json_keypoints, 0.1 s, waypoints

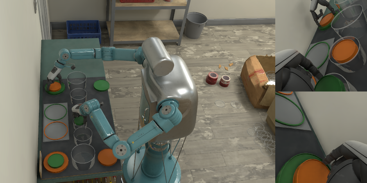R 666 -331 34, 1 1 -100, 82 57 2, 56, tips 15 -1 125, 15 98 126, 6 43 74. L 528 9 75, 0 -1 -100, -71 71 -1, 43, tips 14 -4 124, 14 -80 126, 6 -45 63. Base. Camera 567 1256 1515, -20 -69 -69, -98 19 10
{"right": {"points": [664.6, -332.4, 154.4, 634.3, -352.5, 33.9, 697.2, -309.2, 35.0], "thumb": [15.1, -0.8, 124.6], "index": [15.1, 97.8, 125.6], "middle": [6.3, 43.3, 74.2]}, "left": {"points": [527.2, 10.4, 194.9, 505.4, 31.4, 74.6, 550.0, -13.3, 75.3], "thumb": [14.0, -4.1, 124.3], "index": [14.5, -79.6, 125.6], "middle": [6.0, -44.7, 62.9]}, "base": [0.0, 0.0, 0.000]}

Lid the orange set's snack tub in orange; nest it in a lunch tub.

{"right": {"points": [665.5, -331.4, 152.2, 640.2, -348.3, 32.3, 690.0, -313.9, 32.2], "thumb": [15.1, 3.1, 124.5], "index": [15.1, 91.3, 125.2], "middle": [6.3, 43.3, 74.4]}, "left": {"points": [528.7, 13.1, 199.1, 506.6, 34.4, 78.7, 551.9, -11.1, 79.4], "thumb": [14.0, -3.3, 124.3], "index": [14.5, -81.2, 125.6], "middle": [6.0, -44.8, 62.8]}, "base": [0.0, -0.1, 0.000]}
